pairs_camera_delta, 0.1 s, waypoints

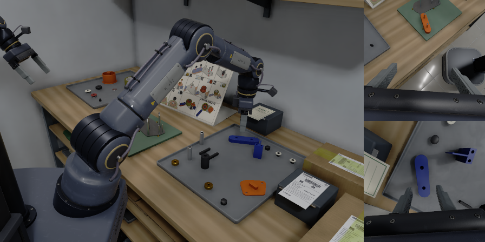R 225 16 1089, -1 88 47, -20 46 -87, 48. L -548 -176 1130, 57 74 35, -7 47 -88, 110. Base. Camera 607, 0 -88 -47

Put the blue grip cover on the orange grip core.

R: position x=+10 y=+46 z=+25 rotation rx=+0.5 ry=+0.2 rz=-0.5 | L: position x=-1 y=+0 z=+0 | base forward=+0 left=+0 turn_left=+0.0
